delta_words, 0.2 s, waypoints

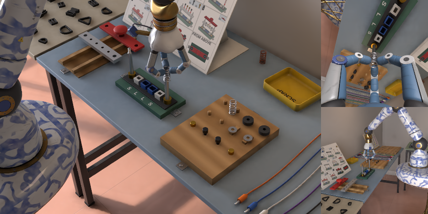R -21 859 1083, 0 100 0, 76 0 65, 14, tips 0 -17 131, 12 7 131, -12 7 131. Base. Camera 988, -3 67 74, 100 5 0

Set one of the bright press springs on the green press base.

R down 14 close 14t500508495i488494492m510493492 B500500500
